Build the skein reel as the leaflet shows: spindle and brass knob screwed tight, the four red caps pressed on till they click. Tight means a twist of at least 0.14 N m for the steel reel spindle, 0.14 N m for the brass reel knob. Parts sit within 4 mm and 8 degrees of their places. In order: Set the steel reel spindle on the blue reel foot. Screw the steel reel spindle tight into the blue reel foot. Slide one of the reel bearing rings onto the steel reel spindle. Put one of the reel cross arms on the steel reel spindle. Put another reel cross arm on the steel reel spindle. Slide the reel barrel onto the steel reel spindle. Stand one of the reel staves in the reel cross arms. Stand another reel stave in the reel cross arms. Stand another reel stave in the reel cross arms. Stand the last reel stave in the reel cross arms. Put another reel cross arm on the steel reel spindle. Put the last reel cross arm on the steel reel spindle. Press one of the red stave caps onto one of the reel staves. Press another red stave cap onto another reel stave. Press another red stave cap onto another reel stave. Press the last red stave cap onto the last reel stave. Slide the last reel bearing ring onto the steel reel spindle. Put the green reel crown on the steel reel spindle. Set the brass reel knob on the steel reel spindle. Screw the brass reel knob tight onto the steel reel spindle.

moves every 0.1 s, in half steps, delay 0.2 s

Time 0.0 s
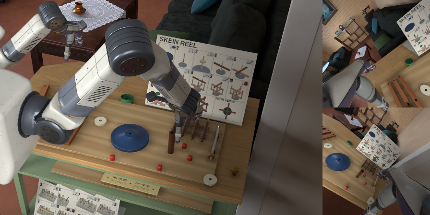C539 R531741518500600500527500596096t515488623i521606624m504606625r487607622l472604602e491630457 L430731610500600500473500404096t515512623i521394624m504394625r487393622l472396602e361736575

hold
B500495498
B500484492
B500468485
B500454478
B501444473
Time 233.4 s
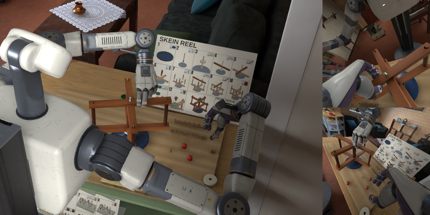C539 R556752527467594491475500597032t515523625i524570625m506570625r490540566l479539560e559744439 L496755568498600503487497599020t517470624i523435626m507435625r490457556l478458551e419707573

L500500496
L502500496
L504500500t502471488m498513495
L504500502
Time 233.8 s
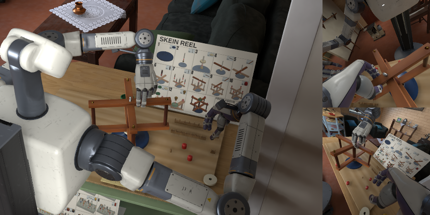C539 R556752527467594491475500597032t515523625i524570625m506570625r490540566l479539560e559744439 L496755567499600503487497599020t516471624i523435626m507435625r490457556l478458551e419707574

L501502502
L500504500
hold
hold
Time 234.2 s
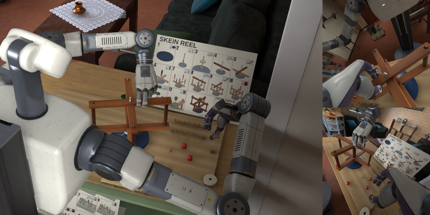C539 R556752527467594491475500597032t515523625i524570625m506570625r490540566l479539560e559744439 L496755568498600503487497599020t516470624i523435626m505435625r490457556l478458551e419708573

hold
L500496500494502497500
L500494500488504495500
hold
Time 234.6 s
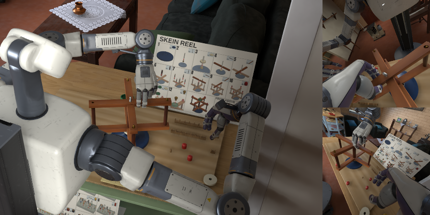C539 R556752526467594491475500597032t515523625i524570625m506570625r490540566l479539560e559744439 L496755568499600502487498599020t516470624i523435626m505435625r490457556l478458551e419708574

L501500502496500500500
hold
L498500501
L497500499
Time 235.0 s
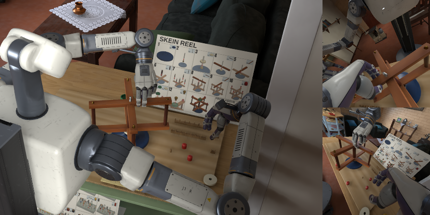C539 R556752526467594491475500597032t515523625i524570625m506570625r490540566l479539560e559744439 L496755568500600497488503599020t516470624i523435626m505435625r490457556l478458551e419709573

L499500498
L501500497
L502500496t501471488m500513495
L503500498
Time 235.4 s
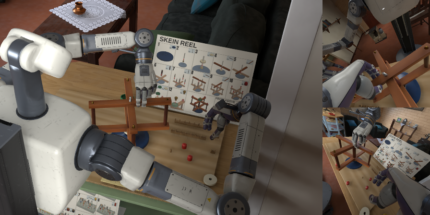C539 R556752527467594491475500597032t515523625i524570625m506570625r490540566l479539560e559744439 L496755567500600497488503599020t515470624i523435626m505435625r490457556l478458551e419709574

L504500502
L502500503
L499502503e496492500
L498502501
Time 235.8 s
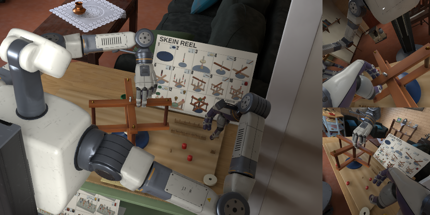C539 R556752527467594491475500597032t515523625i524570625m506570625r490540566l479539560e559744439 L496755567500600497488503599020t515470624i523435626m506435625r490457556l478458551e420709573

L499500498
L500500496
L502500496
L502502499
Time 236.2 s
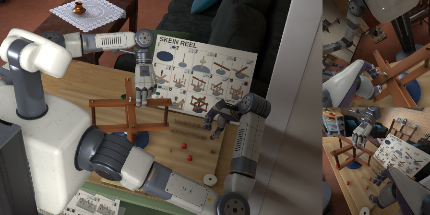C539 R556752527467594491475500597032t515523625i524570625m506570625r490540566l479539560e559744439 L496755567500600497488503599020t514470624i523435626m506435625r490457556l478458551e419708574

L501502502
hold
hold
hold
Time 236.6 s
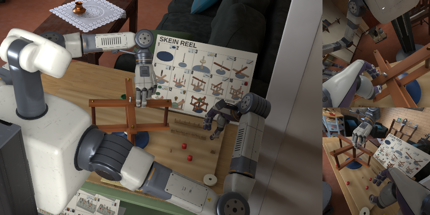C539 R556752527467594491475500597032t515523625i524570625m506570625r490540566l479539560e559744439 L496755567500600497488503599020t514470624i523435626m506435625r490457556l478458551e419709574

L500502500502498499500
L500504500504498500500
hold
L500504500t503472489
L500504500
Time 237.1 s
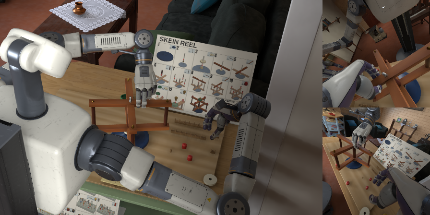C539 R556752527467594491475500597032t515523625i524570625m506570625r490540566l479539560e559744439 L496756567500600499487501599020t514470624i523435626m506435625r490457556l478458551e418708574

L500506500
hold
L500502500
hold
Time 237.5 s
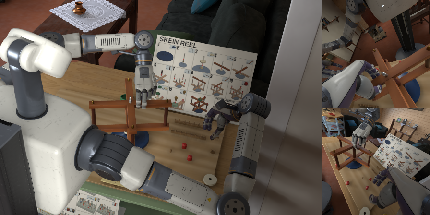C539 R556752527467594491475500597032t515523625i524570625m506570625r490540566l479539560e559744439 L496757567500600499487501599020t514470624i523435626m506435625r490457556l478458551e418709574

hold
R493512511502500496500t500501500 Lt501485496i499508498m500507498
R486526524502502492500 L500500500t500501500i500501500m500501500
R475548542503502485500 L499484503t500502500i500498500m500498500
R469560555504502479500 L498464501500498500500t500503500i500496500m500496500
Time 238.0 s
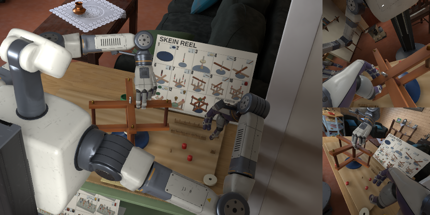C539 R555754529469595492475500597032t515523625i524570625m506570625r490540566l479539560e559746440 L496757567500600499487501599022t514471624i523435626m506434625r490457556l478458551e418709574

R463570560507500475500 L492440491502490503500t500506500i500493500m500493500r500501502l500501501
R461572561507500475500 L484430477506482506500t500504500i500496500m500496500r500500503l500500503e469452511
R457576561506500478500 L473438456509472508500t501502500i500499500m500499500r500501504l501502505e445446517
R458578563505500481500 L461460439511466507500m500502500l500501503e430452522
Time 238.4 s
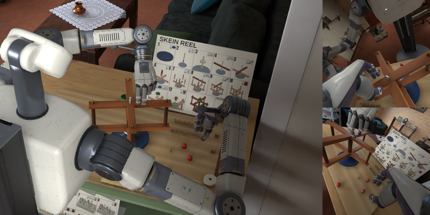C539 R549767540484599495476501597031t515524625i524570625m506570625r490540566l479539560e556752445 L494747566498600501481499598033t514477624i523429626m506428626r490458558l478459552e416703575

R463576560506500483500 L451488429507462505500r500503504l501502505e417466524
R468570557504500484500 L447508427505460501500r500502504
R475554544505500488500 L445526428504460500500
R479538532504500491500 L446536429504460500500r500500502l500500502
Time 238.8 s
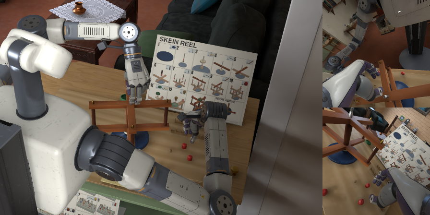C539 R542782552496600498476501597031t515524625i524570625m506570625r490540566l479539560e552760453 L485743553494600507458491590032t515477624i523430626m506430625r490460563l479461558e401695579

R490520515 L450544436503460498500r500500502e435480507
R497508506 L456552442502460496500e448476502
L461556451502460496500
R500500500 L466558457500460496500
